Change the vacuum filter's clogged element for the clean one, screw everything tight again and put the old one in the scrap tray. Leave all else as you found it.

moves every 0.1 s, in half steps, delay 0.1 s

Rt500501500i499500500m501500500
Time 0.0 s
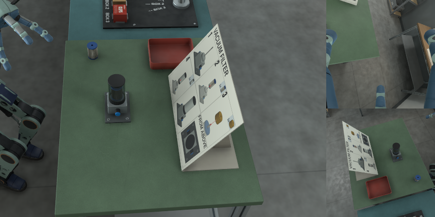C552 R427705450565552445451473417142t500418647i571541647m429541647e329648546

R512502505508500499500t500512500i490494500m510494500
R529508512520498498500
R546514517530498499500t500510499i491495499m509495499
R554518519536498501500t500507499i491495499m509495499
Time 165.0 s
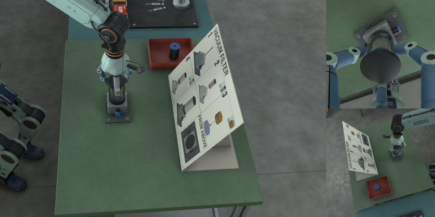C552 R484767475500600500418501442052t500466646i531515646m473519646e406678503

hold
Ri470491488m521478488
hold
Rt500516495i476493492m518486492
R501498498500502500500t500505499i492498498m506494498
Rt500499500i501500500m499500500
R501498498500500500500t500497500i503501500m497501500
R501496498500496500500t500495500i504502500m496502500
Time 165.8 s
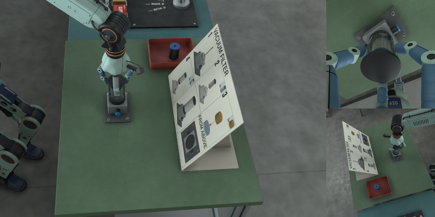C552 R484767475500600500416500446054t500465646i533514646m472521646e406678503

R500486500500484500500t500487500i510508500m487504500
R500472500500472500500t500490500i508508500m487503500
R500458500498466496500i505506500m491501500
R496448502496464492500i501503500m497500500
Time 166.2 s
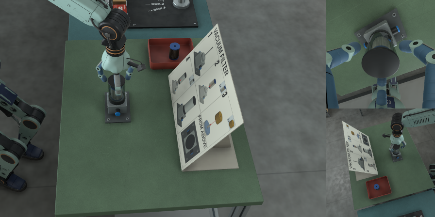C552 R484763475500600500423500437075t500454646i541521646m462524647e405678503

R483438504493470484500
R470436508488478474500i500501500
R452442514486482470500
R439452520484482469500
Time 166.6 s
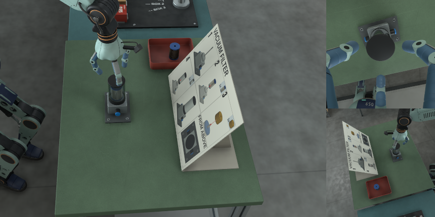C552 R481751475513599495439504421079t500453646i541523646m459524647e394666507

R432462522484482469500
R430470522483482470500
R432476522482482472500
R442482520482484472500
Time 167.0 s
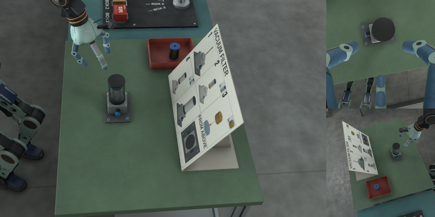C552 R468742480537592486452506413079t500453646i541524646m458524647e369651516

R456490513482484472500
R470494508482484475500
R485498503489492485500
R496500502
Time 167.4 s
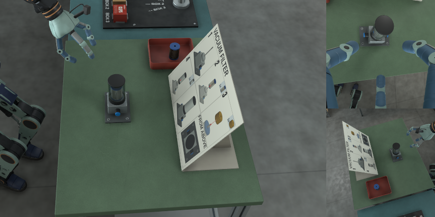C552 R459739483557579479464501407079t500453646i541524646m458524647e352646522

hold
hold
hold
hold
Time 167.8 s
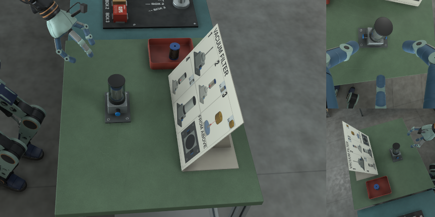C552 R458739484559578478465500406079t500453646i541524646m458524647e351646522

hold
hold
hold
hold
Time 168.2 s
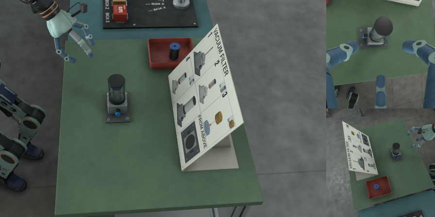C552 R458739484559578478465500406079t500453646i541524646m458524647e351646522

hold
hold
hold
hold
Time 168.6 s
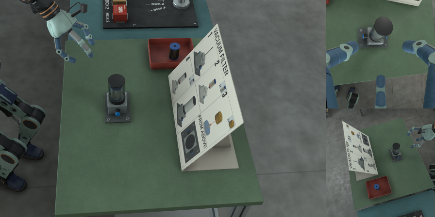C552 R458739484559578478465500406079t500453646i541524646m458524647e351646522

done
